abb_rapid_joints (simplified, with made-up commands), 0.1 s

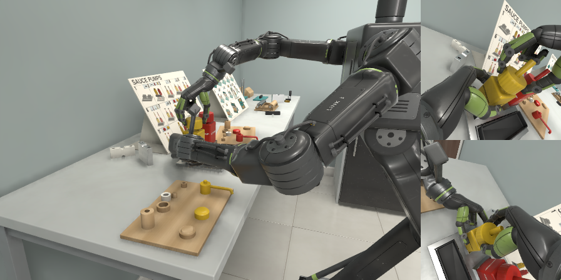R joints 96 17 -99 90 67 -56 51, 542 46 147, 0 0 -100, 86 52 1, 47, tips 15 17 124, 24 78 126, 6 78 125, -10 43 56, -22 42 51. L joints 47 42 -65 83 130 -25 4, 544 55 77, -16 -93 -32, -99 16 3, 51, tips 15 -15 124, 24 -81 126, 7 -81 126, -10 -43 56, -22 -42 51. Torso joints 450. Base. Camera 232 896 372, 27 -91 -31, -96 -29 0
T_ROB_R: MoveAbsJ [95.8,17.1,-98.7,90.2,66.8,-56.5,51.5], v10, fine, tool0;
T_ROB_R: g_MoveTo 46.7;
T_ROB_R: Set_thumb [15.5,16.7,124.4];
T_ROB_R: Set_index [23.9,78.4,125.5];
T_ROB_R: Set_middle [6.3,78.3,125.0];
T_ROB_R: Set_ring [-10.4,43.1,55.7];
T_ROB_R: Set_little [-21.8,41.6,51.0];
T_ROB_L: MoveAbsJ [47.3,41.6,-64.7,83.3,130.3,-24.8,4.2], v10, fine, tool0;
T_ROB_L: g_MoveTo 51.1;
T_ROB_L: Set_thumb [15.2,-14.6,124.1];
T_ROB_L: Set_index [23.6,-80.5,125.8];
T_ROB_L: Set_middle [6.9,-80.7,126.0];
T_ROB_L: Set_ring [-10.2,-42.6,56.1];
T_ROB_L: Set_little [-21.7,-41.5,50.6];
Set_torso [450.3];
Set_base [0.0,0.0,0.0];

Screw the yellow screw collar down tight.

T_ROB_R: MoveAbsJ [96.1,15.2,-99.1,91.0,62.3,-62.3,63.8], v80, fine, tool0;
T_ROB_R: g_MoveTo 31.8;
T_ROB_R: Set_thumb [17.0,32.5,121.6];
T_ROB_R: Set_index [23.1,69.5,124.6];
T_ROB_R: Set_middle [6.1,70.4,123.4];
T_ROB_R: Set_ring [-10.7,43.5,55.4];
T_ROB_R: Set_little [-21.1,40.7,51.6];
T_ROB_L: MoveAbsJ [47.3,41.7,-64.7,83.2,130.4,-25.0,4.2], v10, fine, tool0;
T_ROB_L: g_MoveTo 36.5;
T_ROB_L: Set_thumb [16.8,-34.4,120.4];
T_ROB_L: Set_index [22.5,-69.8,124.2];
T_ROB_L: Set_middle [6.5,-68.4,123.5];
T_ROB_L: Set_ring [-10.6,-42.1,55.9];
T_ROB_L: Set_little [-21.2,-41.5,50.5];
Set_base [0.0,0.1,0.0];
